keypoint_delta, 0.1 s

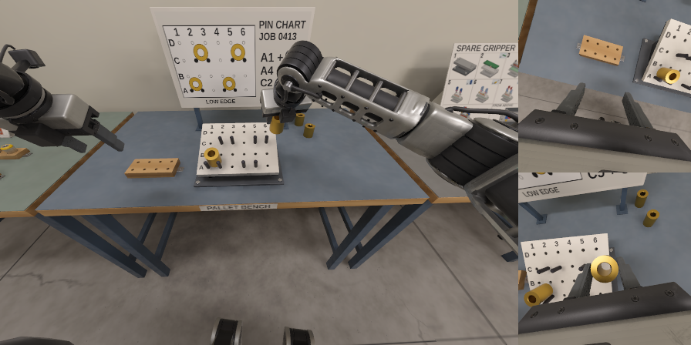R 54 237 472, -7 76 64, 99 -5 16, 43. L -342 215 304, -4 90 44, 100 1 7, 68. Base. Head 6 44. Camera 434, 0 70 72, 100 0 0

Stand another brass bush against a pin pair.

R464508508504491508483491509 L500500500500500499500500499 B500500500 E501499
